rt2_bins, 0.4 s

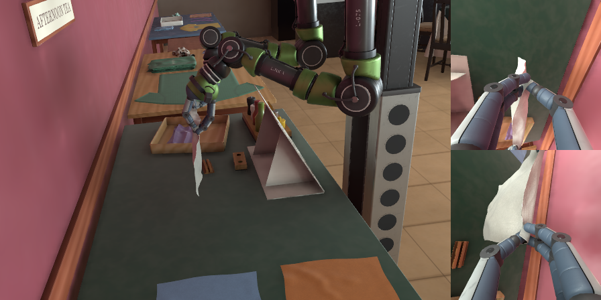R 452 -142 290, 54 57 -62, 60 25 76, 0, tips 0 -4 145, 12 5 147, -12 3 147. L 454 64 292, 22 0 -98, 97 5 22, 0, tips 0 6 145, 12 -1 147, -12 -3 148. Base. Camera 475 1194 743, -8 -90 -42, -99 12 -7

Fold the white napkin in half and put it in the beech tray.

0 128 128 128 128 128 128 255 128 128 128 128 128 128 128 128 128 128 128 128 128 128 128 255 128 128 128 128 128 128 128 128 128 130 33 128
